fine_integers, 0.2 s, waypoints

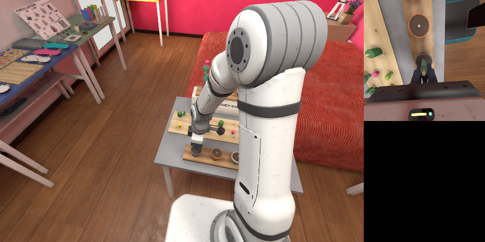R 399 156 101, -2 0 -100, -100 7 2, 14. Base. Camera -1 162 752, 63 10 -77, 16 -99 0
39902,15616,10079,21382,-22835,-283,1354,0,0,0

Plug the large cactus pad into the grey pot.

39912,15620,9549,21381,-22836,-284,763,11,1,-1
